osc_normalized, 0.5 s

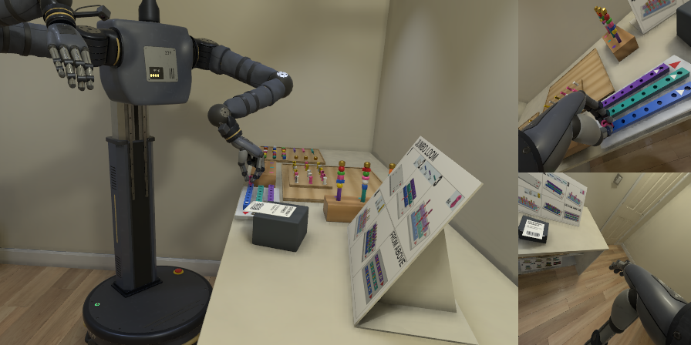R 415 -401 351, 0 0 -100, 98 -18 0, 96, tips 15 -30 113, 21 123 113, 4 124 114, -13 124 110, -29 118 91. L 459 105 64, -1 1 -100, -69 -72 0, 3, tips 15 -37 124, 24 -53 125, 6 -56 126, -10 -42 58, -21 -41 52. Base. Camera 1311 -761 410, -66 70 -26, 72 69 4

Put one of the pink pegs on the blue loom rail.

[0.000, 0.000, 0.000, 0.000, 0.000, 0.000, -1.00, 0.000, 0.000, 0.000, 0.000, 0.000, 0.000, 0.000, 0.000, 0.000, 0.000, 0.000, 0.000, 0.000, 0.000, 0.000, 0.000, 0.004, -0.028, 0.026, 0.017, -0.063, 1.00, 0.000, 0.000, 0.000, 0.000, 0.000, 0.000, 0.000, 0.000, 0.000, 0.000, 0.000, 0.000, 0.000, 0.000, 0.000, 0.000, 0.000, 0.000]
